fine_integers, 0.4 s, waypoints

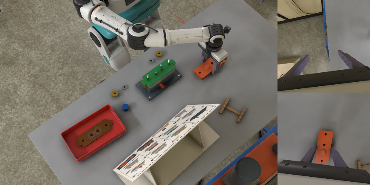R 537 36 934, 0 0 -100, 100 -5 0, 59. L 493 453 1059, 0 0 -100, 0 -100 0, 128. Base. Camera 1082 -727 2562, -36 24 -90, 65 76 -6
53714,3590,93366,22736,21667,-12,5926,49341,45294,105868,-31413,-16,-13,12800,0,0,0

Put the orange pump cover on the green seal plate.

53714,3590,94366,22681,21749,-28,4563,49338,45296,105868,-31413,-16,-12,12800,-6,1,6
